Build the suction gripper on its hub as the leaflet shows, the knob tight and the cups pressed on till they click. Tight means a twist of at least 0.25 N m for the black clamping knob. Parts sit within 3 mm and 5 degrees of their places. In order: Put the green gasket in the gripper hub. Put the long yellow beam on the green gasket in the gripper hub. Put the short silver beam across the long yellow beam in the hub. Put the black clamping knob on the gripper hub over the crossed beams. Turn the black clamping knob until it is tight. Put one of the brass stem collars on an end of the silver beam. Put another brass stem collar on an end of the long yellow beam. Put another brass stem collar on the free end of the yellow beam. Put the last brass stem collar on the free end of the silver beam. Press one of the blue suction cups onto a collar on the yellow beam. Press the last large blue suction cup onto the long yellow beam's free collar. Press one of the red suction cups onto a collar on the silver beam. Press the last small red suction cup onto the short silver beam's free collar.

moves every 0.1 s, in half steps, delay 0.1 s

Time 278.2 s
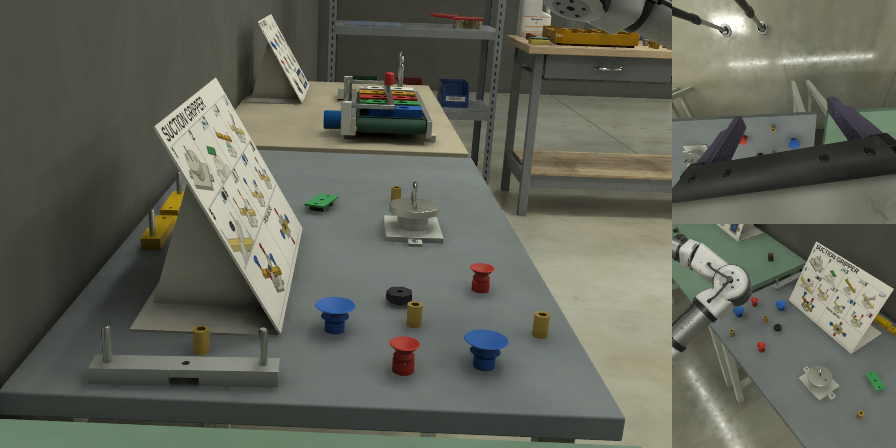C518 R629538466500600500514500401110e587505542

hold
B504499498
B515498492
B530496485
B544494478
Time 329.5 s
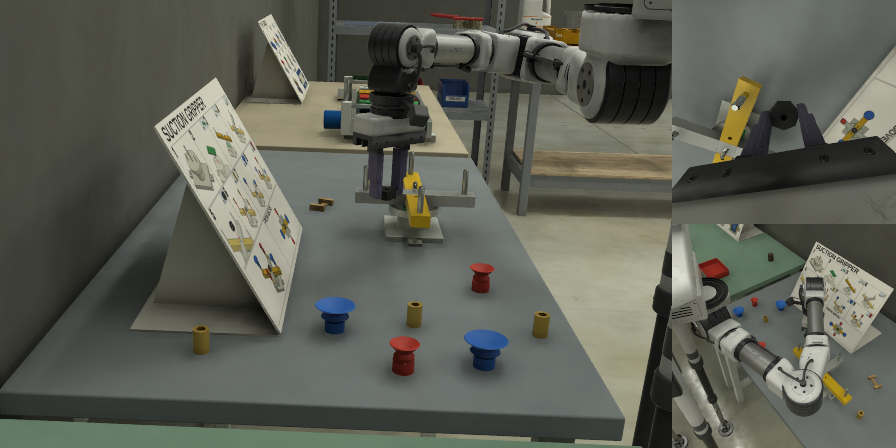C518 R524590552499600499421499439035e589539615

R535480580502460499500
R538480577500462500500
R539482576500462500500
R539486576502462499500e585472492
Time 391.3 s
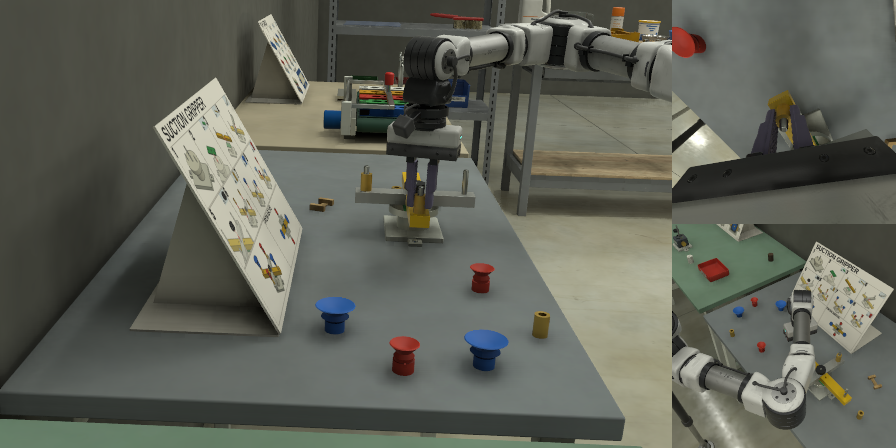C518 R538594554500600500404500528018e603533616

R499502498500500500524
hold
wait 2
R500500500
hold
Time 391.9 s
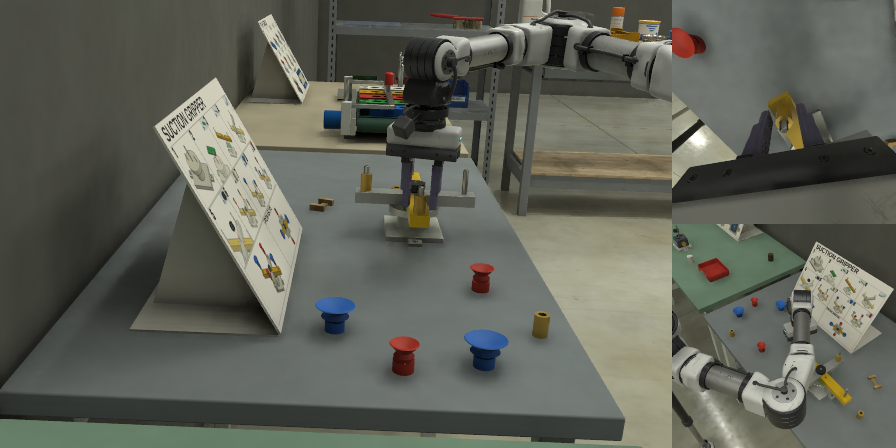C518 R538595554500600500404500528033e603533616

hold
hold
R502486499
R501470502
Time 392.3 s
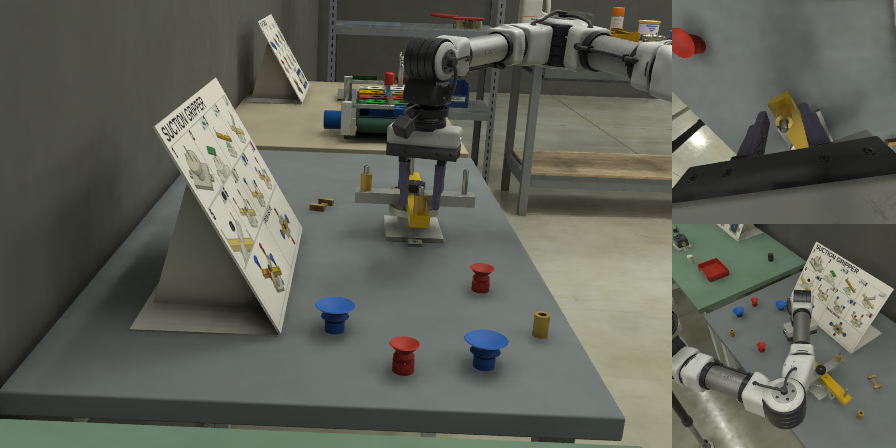C518 R538594554500600500404500528042e603533616

R500450513
R497440528
R496446554
R496460579
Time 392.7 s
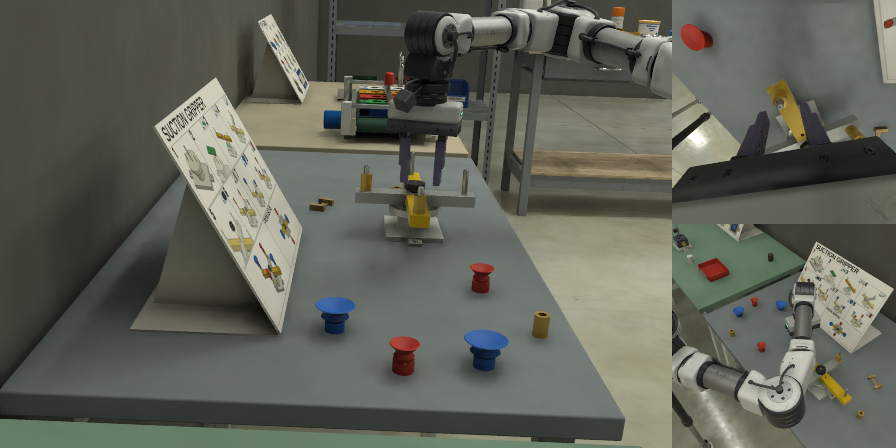C518 R537584558499600500404499528042e605528616

R497476596
R496484605
R494492609
R497496609
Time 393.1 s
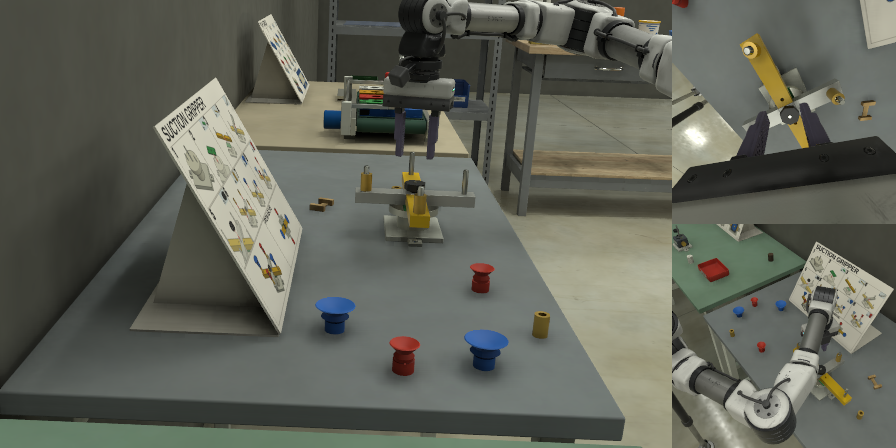C518 R537579575500600500404500528042e615526620

R499500605
R499502602
R498508601
R498510598
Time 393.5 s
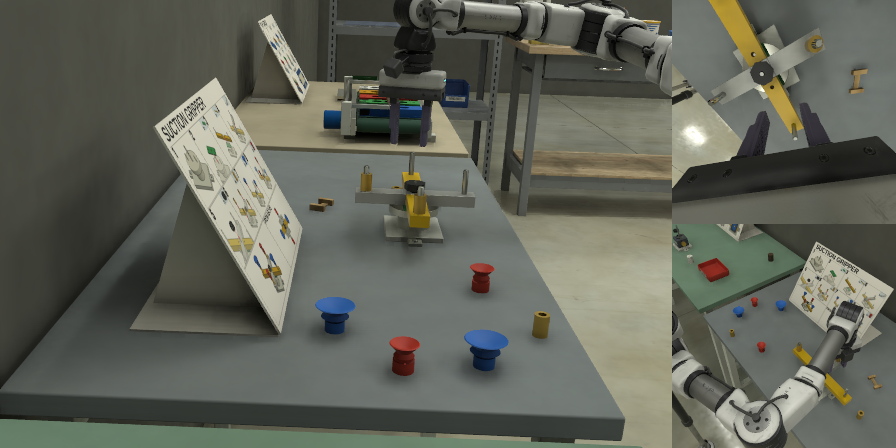C518 R536579600500600500404500528042e623527622

R497516594
R497520586
R498528578e500526503
R497536571e497528502
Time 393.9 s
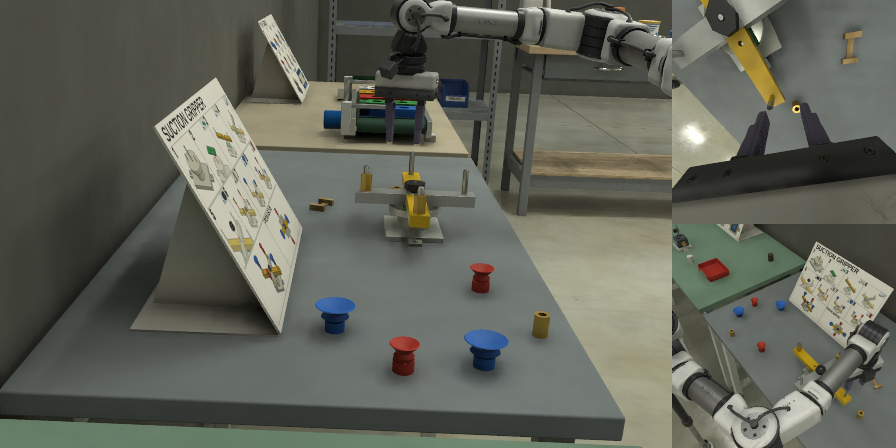C518 R535582620500600500404500528042e625530623

R496544557
R495550542
R497556528
R498558514
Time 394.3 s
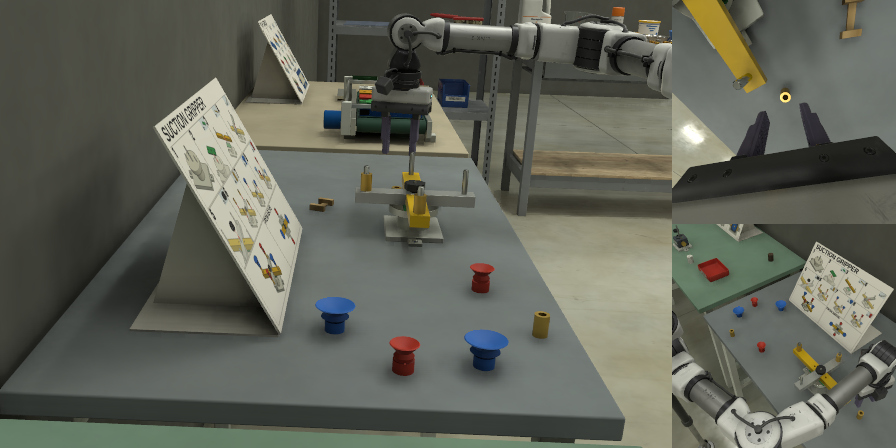C518 R535592631500600500404500528042e625535623

R499550506
R498536501
R500518500
hold
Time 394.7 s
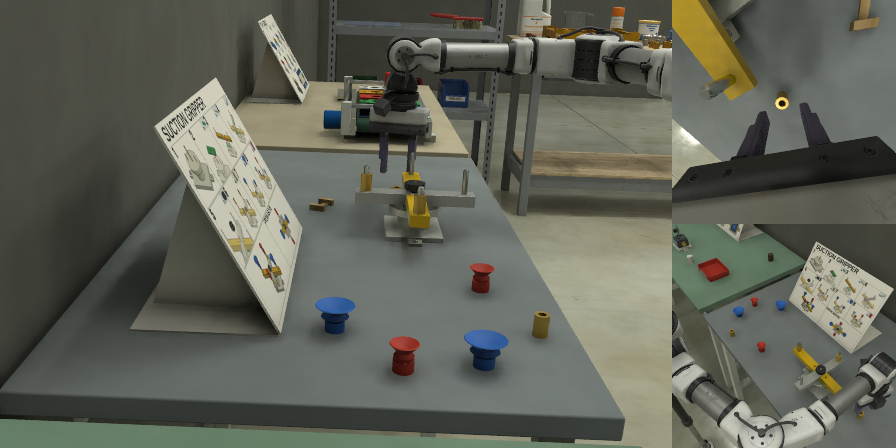C518 R534602632500600500404500528042e624540623

hold
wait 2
R499512498
R500524497
R502538496
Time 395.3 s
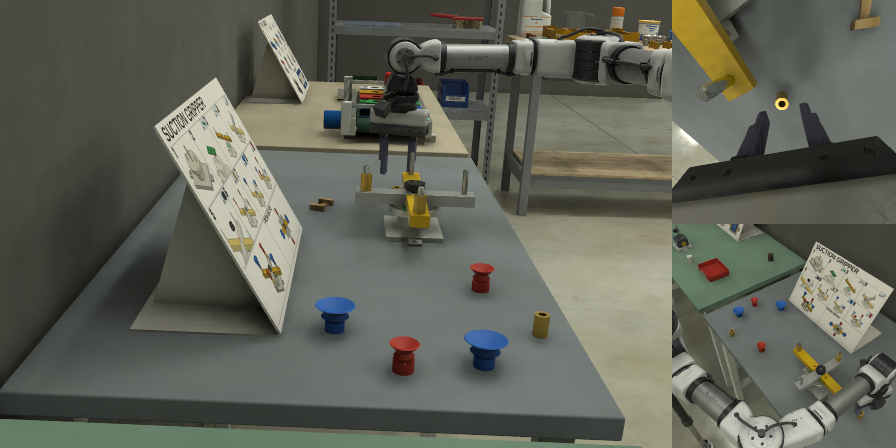C518 R534602632500600500404499528042e624541623

R502544496
R502542496
R500532500500500500460
R500520500500500500460
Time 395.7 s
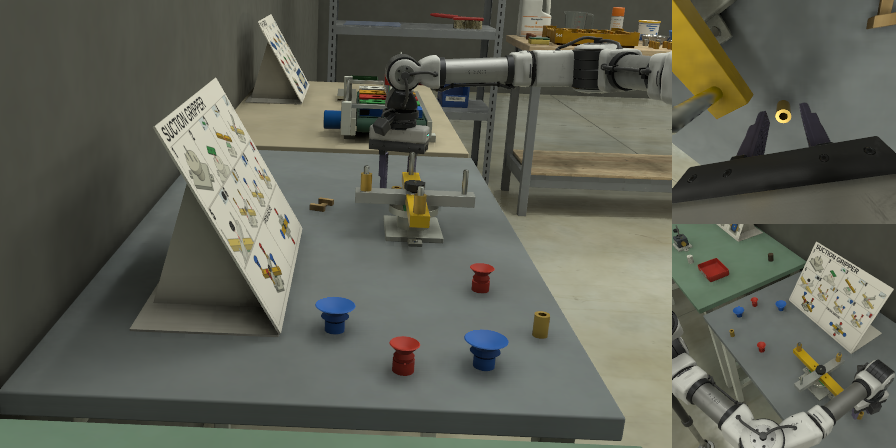C518 R535611631500600500404500528042e624545623

R500510500500500500460
hold
R500500500500500500463
hold
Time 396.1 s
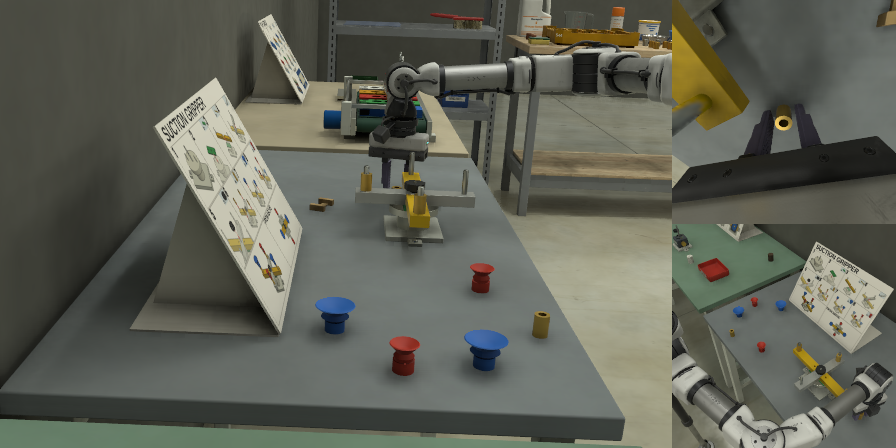C518 R535614631500600500404500528022e624546623

hold
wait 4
R500488500
R500472500
R501452502
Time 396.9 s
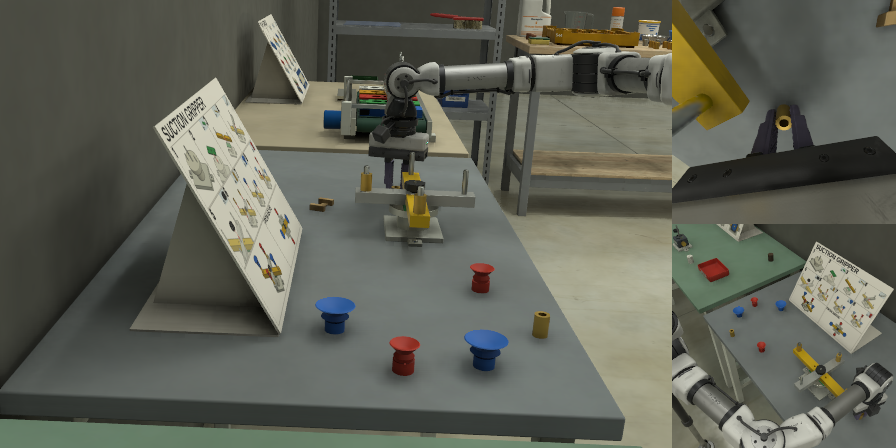C518 R535613631500600500404500528018e624546623

R501440502
R498446501
R499462498
R499482498
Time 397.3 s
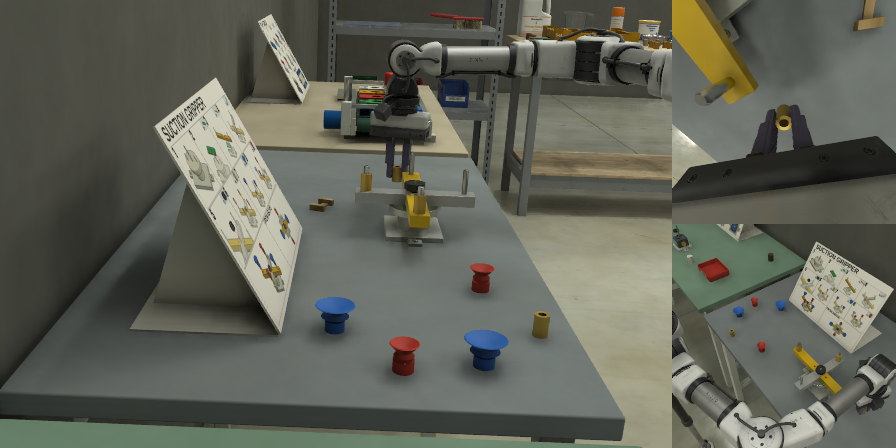C518 R535602631500600500404499528018e625540623

hold
R500500500
hold
R500498500
R502488493
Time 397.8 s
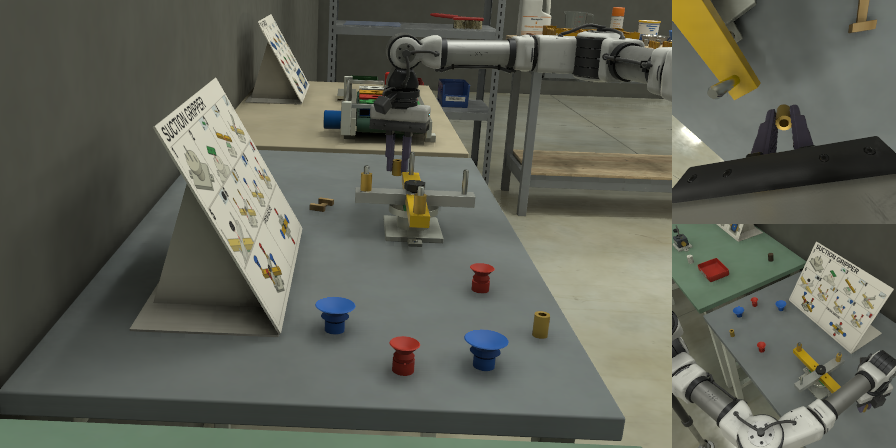C518 R535600631500600500404500528018e625539623

R503474485
R506450472
R510430461
R514414453
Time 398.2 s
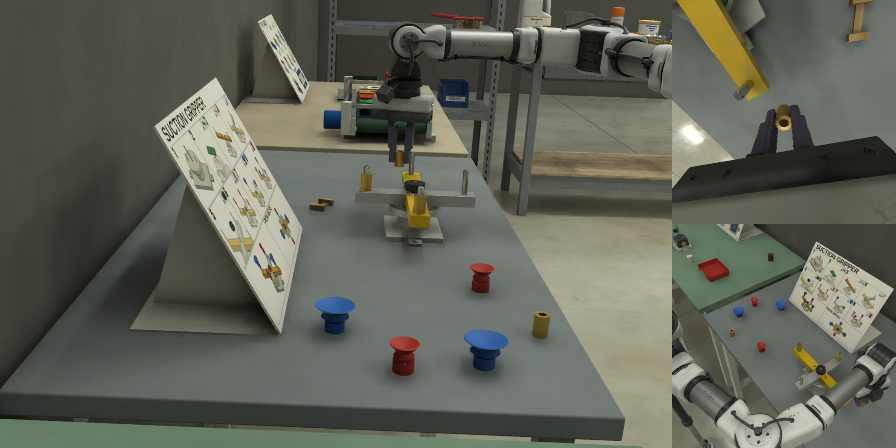C518 R536592627500600500404499528018e626536624

R516416449
R513446452
R511484459
R507514477
